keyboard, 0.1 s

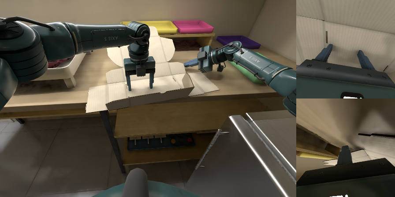R 200 319 619, -69 53 49, -14 57 -81, 0. L -32 330 446, 0 100 1, 98 0 18, 80. Base. Head -4 42. Camera 345, 0 67 75, 100 0 0

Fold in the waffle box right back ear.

R> a3 f1 s2 L> z10
